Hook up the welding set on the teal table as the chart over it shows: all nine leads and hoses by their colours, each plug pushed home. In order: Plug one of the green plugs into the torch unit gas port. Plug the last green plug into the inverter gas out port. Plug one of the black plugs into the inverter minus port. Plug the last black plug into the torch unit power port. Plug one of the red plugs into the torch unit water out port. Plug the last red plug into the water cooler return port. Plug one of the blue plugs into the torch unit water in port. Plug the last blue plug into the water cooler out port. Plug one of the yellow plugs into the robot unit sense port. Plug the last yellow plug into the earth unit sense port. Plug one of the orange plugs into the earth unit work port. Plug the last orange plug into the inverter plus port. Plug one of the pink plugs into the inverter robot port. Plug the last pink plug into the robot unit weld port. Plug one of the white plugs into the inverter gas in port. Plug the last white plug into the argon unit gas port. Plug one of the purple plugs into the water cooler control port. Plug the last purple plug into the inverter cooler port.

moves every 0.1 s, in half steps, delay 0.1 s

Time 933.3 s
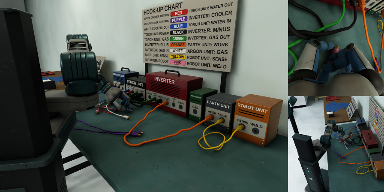C516 R478592504574566483477501403025t500477657i487500628m500522657r523500597e427501472

hold
hold
R503502500
hold
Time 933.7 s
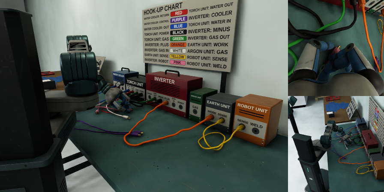C516 R478592504574565483477500403025t500477657i487500628m500522657r523500597e427502472

hold
R503502500500500503500
hold
R503502500500500503500
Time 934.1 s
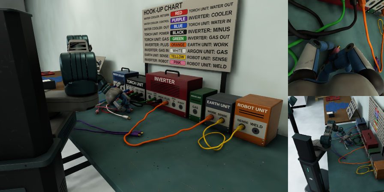C516 R478592504573566483477500403025t500477657i487500628m500522657r523500597e427502472

R500502500e501508496
hold
hold
hold
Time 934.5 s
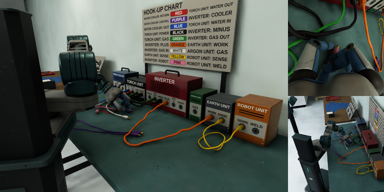C516 R478592504572567483477500403025t500477657i487500628m500522657r523500597e428502471

R502504501
R503506500
hold
hold
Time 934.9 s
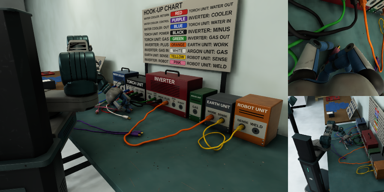C516 R478592504572567483477500403025t500477657i487500627m500522657r523500597e428502471

hold
hold
R501502498
hold
hold
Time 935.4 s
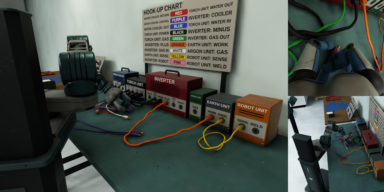C516 R478592504572567483477500403025t500477657i487500627m500522657r523500597e428502471

Rt500509500m500495500
Rm500491497
Rm500490497
Rt500503500m500490496
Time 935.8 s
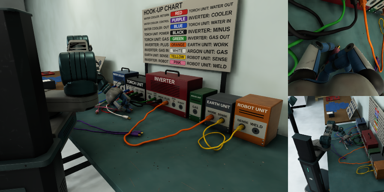C516 R478592504572567483477500403014t500484658i487500628m500517656r523500597e428502471

Rt500505499m500489495
Rt500506499
Rt500508497
Rt500509496
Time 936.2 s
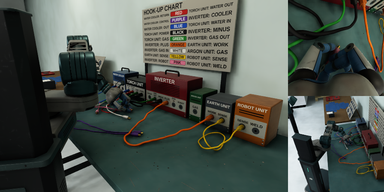C516 R478592504572567483477500403012t500485659i487500628m500516656r523500597e428502471

Rt500510494
Rt500510493
hold
hold
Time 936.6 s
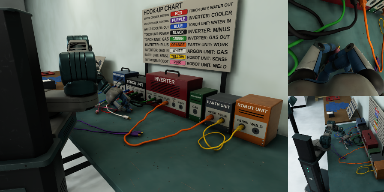C516 R478592504572567483477500403012t500486657i487500628m500516657r523500597e428502471

hold
R500486497
R500470494500498500500
R502452488499490502500t500501501
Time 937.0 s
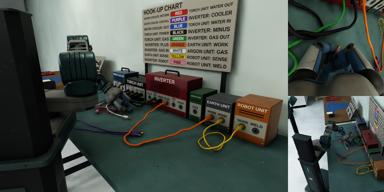C516 R478590504572567483477500403012t500486657i487500628m500516657r523500597e428500469

R510444482500482503500
R523440473500474506500
R536442467500470506500t500506499i499500500
R547448464499466507500t500510496i499500500
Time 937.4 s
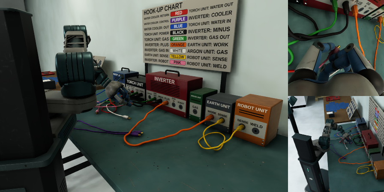C516 R482579500572569494491500400012t500482660i487500629m500514655r523500597e431486456

R554456465499466507500t500514494
R561466463499466507500
R565472464499468507500
R568478463500470506500
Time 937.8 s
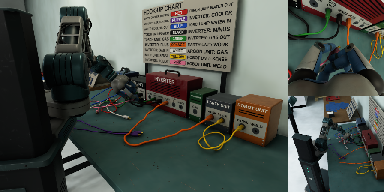C516 R491572494569572508513499401011t500485659i487500629m500516656r523500597e437476443

R570482465499474504500
R573486460500480503500
R579488457499484502500
R584492448500482500500e547478451
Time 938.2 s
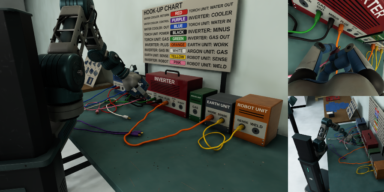C516 R506568487564574520531499405011t500486659i487500630m500517657r523500597e446469430

R586500445500478500500e555478455
R587516451502476501500e562488464
R583528461502474501500e566502475
R575538480500476500500e567512492
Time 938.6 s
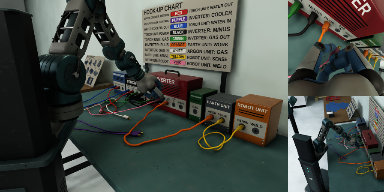C516 R525569476559574531547499412011t500486659i487500630m500517657r523500597e460465420

R565542495500478500500e569522506
R549542510500482500500
R538536514502486501500
R527528515502492501500
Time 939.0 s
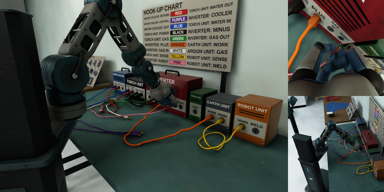C516 R538577475554574539559499419011t500486659i487500630m500517657r523500597e472471422

R518522513500496500500
R509514508
hold
hold
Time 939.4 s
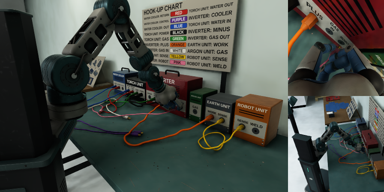C516 R541581477553575540561499421011t500486659i487500630m500517657r523500597e475473423

hold
R499500502500498500500
hold
hold
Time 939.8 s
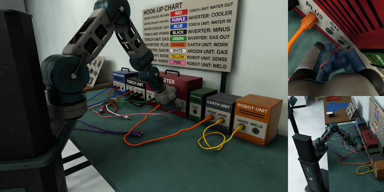C516 R541581477553574541562499421011t500486659i487500630m500517657r523500597e476473423

hold
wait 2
R506500502500492500500
R510502506502484501500
R513502506502484501500
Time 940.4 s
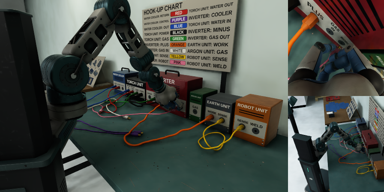C516 R541581478551575543565499424012t500486659i487500630m500517657r523500597e477474422

R509502508502488501500e520504496
hold
hold
hold
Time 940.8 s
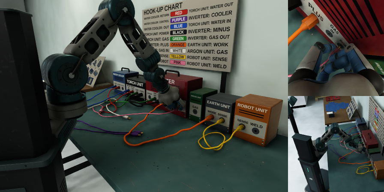C516 R543582479548575547570500428012t500486659i487500630m500517657r523500597e480475421

hold
hold
hold
hold
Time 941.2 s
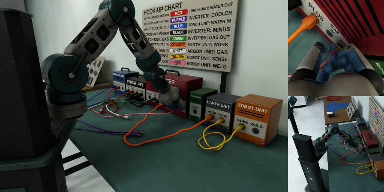C516 R543582479548574547570501428012t500486659i487500630m500517657r523500597e480475421

hold
hold
hold
hold
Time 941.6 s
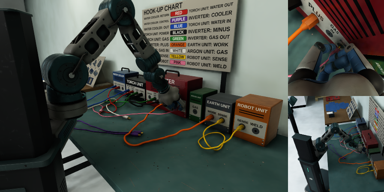C516 R543582479548574547570501428012t500486659i487500630m500517657r523500597e480475421

hold
hold
hold
hold
hold
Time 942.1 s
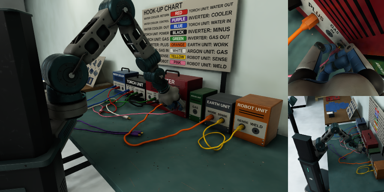C516 R543582479548574547570501428012t500486659i487500630m500517657r523500597e480475421

hold
hold
R502500501
R503500503
R506500505
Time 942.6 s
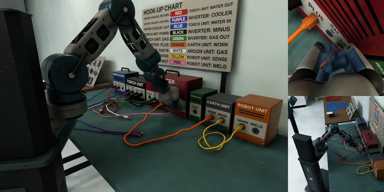C516 R543582479548574547570501428012t500486659i487500630m500517657r523500597e480475421

R508500506
hold
Rt500500498
R503498503t500498497
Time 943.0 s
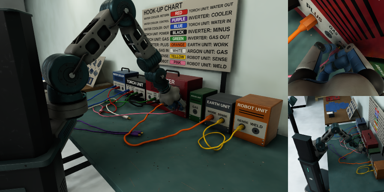C516 R544582480547575547570501428012t500487659i487500629m500517657r523500597e480475422

Rt500497498
Rt500502496
Rt500507497m500492496
Rt500511497m500493497
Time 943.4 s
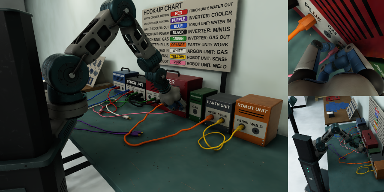C516 R545582480548575546569501428013t500482657i487500629m500514655r523500597e480475422

hold
R500496506t500505500
R505494507t500506500
R506494508t500508499
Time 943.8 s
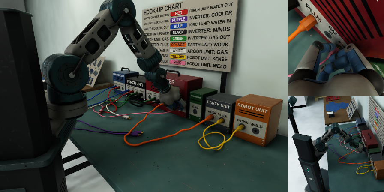C516 R544582480547575547570501428012t500484658i487500629m500515656r523500597e480475422

R505494510t500511497
Rt500512494
Rt500511493
hold
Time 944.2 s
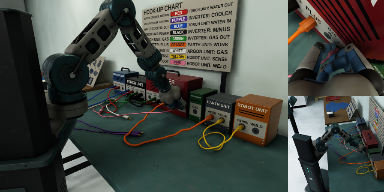C516 R544581481547575546570501428012t500485660i487500629m500516657r523500597e480475422

hold
hold
Rt500496500m500498498
Rt500493499m500505500
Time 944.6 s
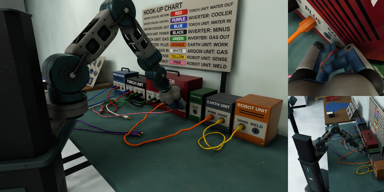C516 R545581481547575546569501428012t500486658i487500628m500516657r523500597e480475422

Rt500493498
R503498505t500493498m500505499
Rt500494500m500505499
Rt500497501m500506500
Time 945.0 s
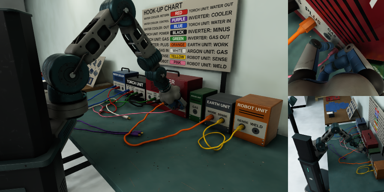C516 R545581481547575547570501428022t500478656i486500629m500519655r523500597e480475422

Rm500509503
hold
Rt500500501m500500502
Rm500498501
Rm500496501
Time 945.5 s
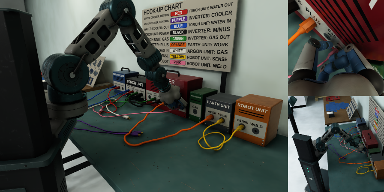C516 R545581481548574547570501428028t500475658i486500629m500521655r523500597e480475422

hold
Rm500499502
R497498503m500504503
R492496501500500500500
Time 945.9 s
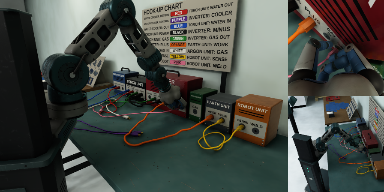C516 R545580481548574547569501428025t500475658i487500629m500519657r523500597e480475422

R485496495499504502500m500505500
R479500490496506505500m500505500
R481504492495506503500t500502499m500501499
hold
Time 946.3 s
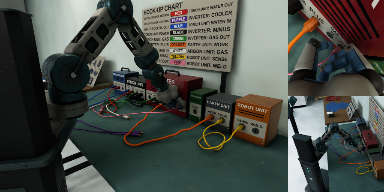C516 R541580480548576544567500426030t500475658i487500629m500524657r523500597e478473423

Rt500502499m500498500
Rt500502500
R497500497
R490502494499504502500
R483504489499508502500
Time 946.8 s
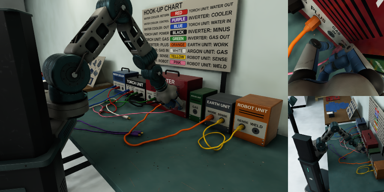C516 R541581479548576543567500426026t500477658i487500629m500522657r523500597e477472423

R485508490503506497500
R490510494505502494500
R495506496504500495500
R498502499
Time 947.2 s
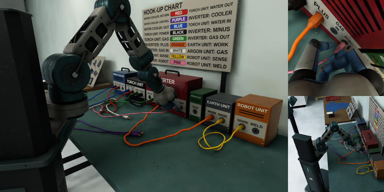C516 R538582477551575543564500423025t500478658i487500629m500522657r523500597e476472424

hold
hold
Rt500504500m500496500
Rt500507501m500492498
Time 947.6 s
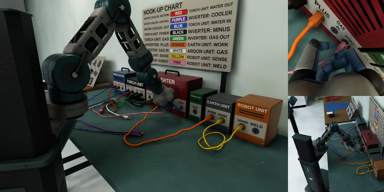C516 R538582477551574543564500423025t500478658i487500629m500522657r523500597e476472424

Rt500508501m500492498
Rt500509499m500491497
Rt500507499m500492498
Rm500492497
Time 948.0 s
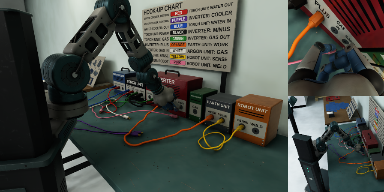C516 R538582477551574543564500423003t500489658i487500629m500512655r523500597e476472424

Rm500492497
Rm500491497
Rm500492497
hold
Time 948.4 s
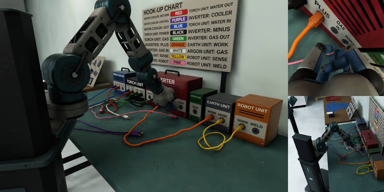C516 R538582477551574543564500423000t500490658i487500629m500505653r523500597e476472424

hold
Rt500492499m500506501
hold
Rt500492499m500506501
Rt500494500m500508502
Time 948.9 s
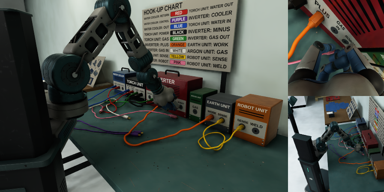C516 R538582477551574543564500423007t500483657i487500629m500509654r523500597e476472424

Rm500508502
Rm500509502
Rm500508502
hold
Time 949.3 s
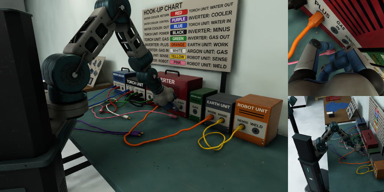C516 R538582477551574543564500423021t500478657i487500629m500518656r523500597e476472424

hold
hold
hold
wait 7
R487480491500504500500
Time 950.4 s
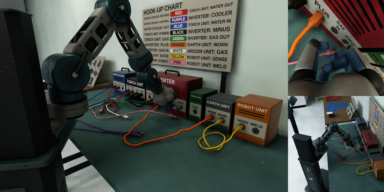C516 R538582477551574543564500423025t500478657i487500629m500522657r523500597e476472424

R472462484501508498500
R457458479501520498500
R452470480501532498500
R445488487500538497500
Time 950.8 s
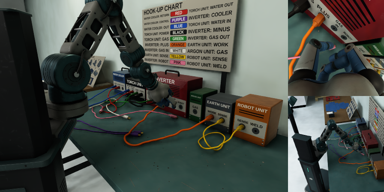C516 R532576473556574538556501417025t500478657i487500630m500522657r523500597e470467422

R445506490501536496500
R459522496501528496500e471516562
R477532499500520497500e486528556
R490524502500512497500
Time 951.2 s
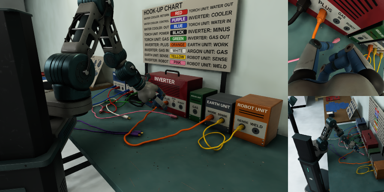C516 R522577471564572526537501407025t500478657i487500630m500522657r523500597e461466432

hold
hold
hold
R516506506499502502500
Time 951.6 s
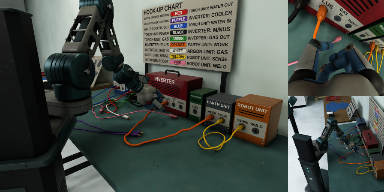C516 R522580472566571524533500406025t500478657i487500630m500522657r523500597e460469437

R532514512499508502500
R538518514499518504500
R534516516499528507500
R530514515498536509500
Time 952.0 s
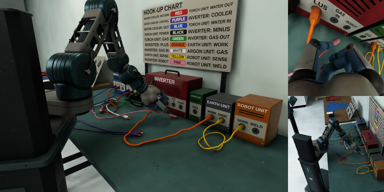C516 R528582474566573517525500403025t500478657i487500630m500522657r523500597e463471440

R527518515498538509500
R525520514498536509500
R525522511498534509500
R521524510499534507500
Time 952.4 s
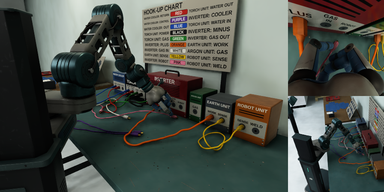C516 R534587476562578497496500400025t500478657i487500630m500522657r523500597e468477451

R515526507500530506500
R509524505502518504500
R504518501
R503510500
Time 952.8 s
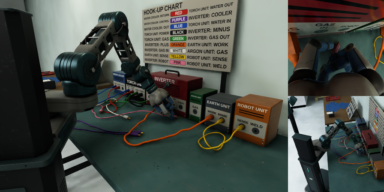C516 R536592477559580488481500402025t500478657i487500630m500522657r523500597e471482456

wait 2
Rt500499501m500501501
R500500500
Rt500498502m500501502
hold
Rm500501501
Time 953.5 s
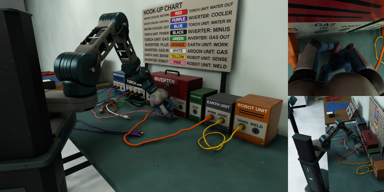C516 R536592477559580489481500402025t500478658i487500630m500522658r523500597e471482456

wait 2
R500502500
hold
R500500500
hold
Rt500500498m500500499
Rt500501497
hold
Rt500501500
Rt500500501
hold
R500496500
R500494500
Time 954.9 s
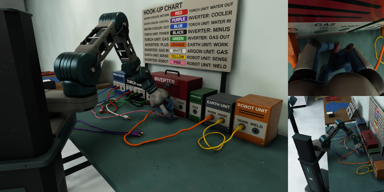C516 R536592477559580489482500402025t500478657i487500630m500522658r523500597e471482456

hold
hold
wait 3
R500504500
hold
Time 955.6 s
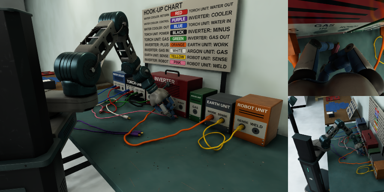C516 R536591477559580489482500402025t500478657i487500630m500522658r523500597e471481456

hold
hold
R500502500
hold
R500502500
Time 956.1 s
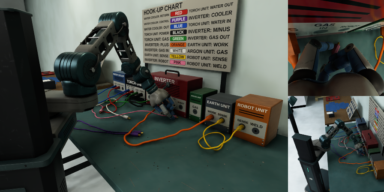C516 R536592477559580489482500402025t500478657i487500630m500522658r523500597e471482456

hold
hold
R500502500
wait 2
Rt500506500m500496500
Rm500495500
Rm500495500
